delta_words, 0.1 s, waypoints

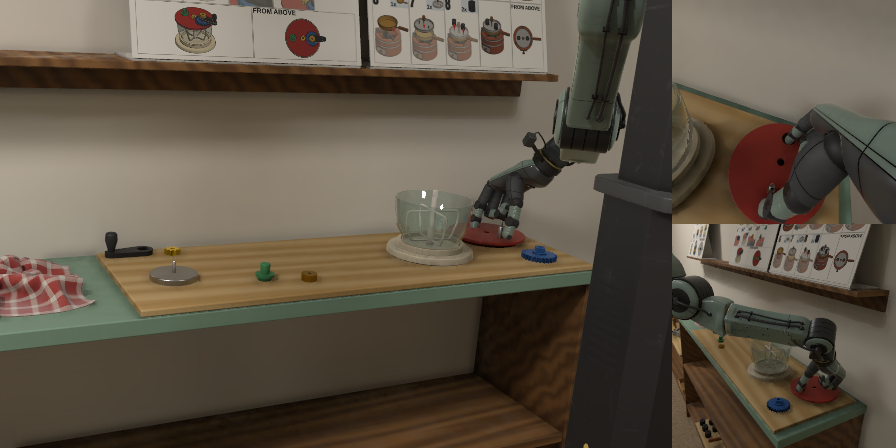R 361 446 1756, -30 91 -29, -45 14 88, 63, tips 19 0 149, 20 113 150, 8 52 90, -13 48 80. Camera 1303, 2 25 97, 100 -7 0

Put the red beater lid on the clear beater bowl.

R right 0 tipaway 0 close 11t500509500i500494500m500500500r500500500
